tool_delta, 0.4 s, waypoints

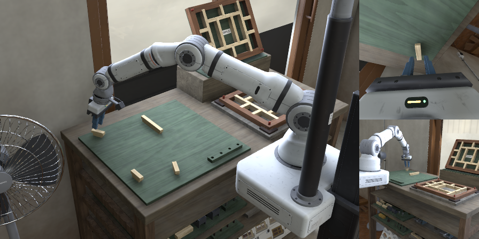R -313 924 1389, -23 97 11, -41 1 -91, 26. Camera 996, 1 54 84, 100 -1 0

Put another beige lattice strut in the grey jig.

R511499540500499499500
